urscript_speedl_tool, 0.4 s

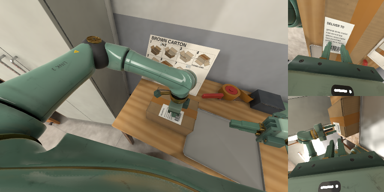R 351 383 124, -84 38 40, 34 93 -16, 12. L 153 453 209, 13 99 -6, 43 0 90, 30. Base. Camera 583, 0 83 56, 100 0 0

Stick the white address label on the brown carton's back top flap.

speedl(in_tool([0.000, 0.000, 0.000, 0.00, 0.00, 0.00]), a=5) # right
rq_move(227) # right
speedl(in_tool([-0.041, 0.001, 0.036, 0.00, 0.00, 0.00]), a=5) # left
rq_move(186) # left
set_base([0.000, 0.000, 0.000])
